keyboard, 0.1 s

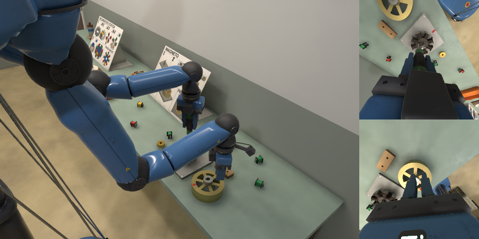R 149 724 662, 0 100 0, -2 0 -100, 16. L 45 631 836, 0 100 0, -96 0 29, 30. Base. Camera 836, 0 59 81, 100 -1 0

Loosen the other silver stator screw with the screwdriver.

L> a1 q11 x30
